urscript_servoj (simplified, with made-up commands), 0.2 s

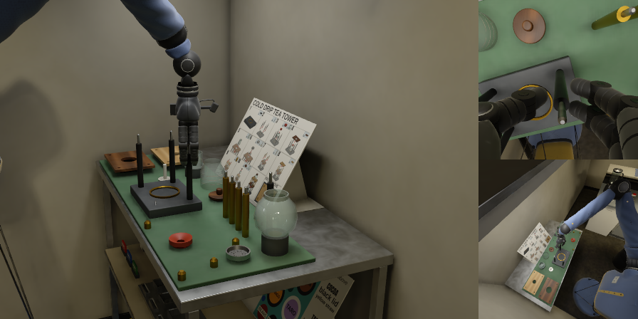R joints 134 22 -138 113 -49 27 -87, 716 -125 173, 0 0 -100, -17 -99 0, 25, tips 0 -24 176, 15 23 178, -15 24 178. Torso joints 601. Base. Camera 482 -1605 643, 24 92 -31, 97 -25 1
servoj([2.3370, 0.3767, -2.4052, 1.9640, -0.8621, 0.4689, -1.5160])
rq_move(212)
set_thumb([0.000, -0.024, 0.176])
set_index([0.015, 0.023, 0.178])
set_middle([-0.015, 0.024, 0.178])
set_torso([0.601])
set_base([0.000, 0.000, 0.0000])

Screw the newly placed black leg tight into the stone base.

servoj([2.3651, 0.3532, -2.4514, 1.9730, -0.8066, 0.4797, -1.9180])
